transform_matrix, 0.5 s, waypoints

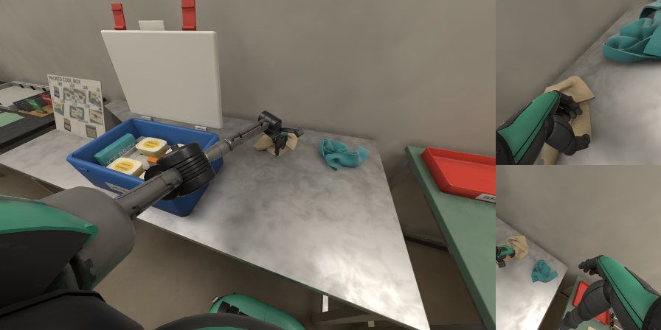R 547 -211 1377, 0 0 -100, 100 0 0, 96, tips 15 -12 123, 21 106 124, 4 106 125, -13 107 122, -28 104 102. L 715 107 843, 0 -1 -100, -99 16 0, 40, tips 15 -19 124, 21 -74 125, 4 -74 125, -13 -75 121, -27 -77 109. Base. Head 20 40. Camera 120 29 1333, 66 26 -71, 34 -94 -3
right matrix: -0.001 1.000 0.002 0.547 1.000 0.001 0.004 -0.211 0.004 0.002 -1.000 1.377; gripper: 0.096; thumb: 0.015 -0.012 0.123; index: 0.021 0.106 0.124; middle: 0.004 0.106 0.125; ring: -0.013 0.107 0.122; little: -0.028 0.104 0.102
left matrix: -0.163 -0.987 -0.004 0.715 -0.987 0.163 -0.007 0.107 0.008 0.003 -1.000 0.843; gripper: 0.040; thumb: 0.015 -0.019 0.124; index: 0.021 -0.074 0.125; middle: 0.004 -0.074 0.125; ring: -0.013 -0.075 0.121; little: -0.027 -0.077 0.109
base: 0.000 0.000 0.000
head: 0.351 0.697

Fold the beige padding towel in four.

left matrix: -0.164 -0.987 -0.003 0.716 -0.986 0.164 -0.007 0.107 0.008 0.002 -1.000 0.837; index: 0.021 -0.073 0.125
